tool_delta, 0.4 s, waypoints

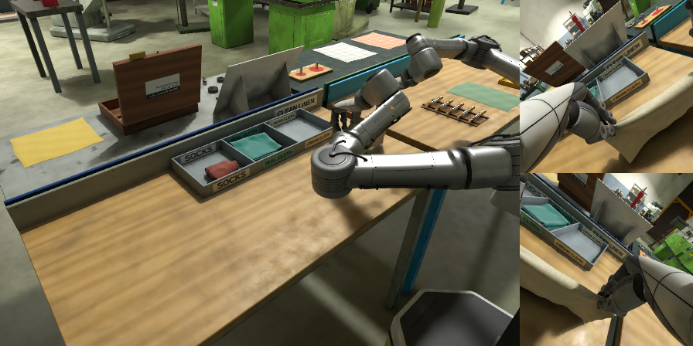R 443 605 1242, -2 100 2, -66 -3 75, 1, tips 16 39 135, 24 55 136, 7 56 136, -11 52 132. L 275 606 1092, -2 100 2, 67 3 -75, 0, tips 16 -38 135, 26 -53 135, 7 -55 137, -12 -51 132. Base. Camera 755, -1 58 82, 100 1 0

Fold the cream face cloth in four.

R500527494501500500499t503524491i498488495m499493497r500500500 L499473495499500500500t503476491i495511495m500510495r500500500 B500499500
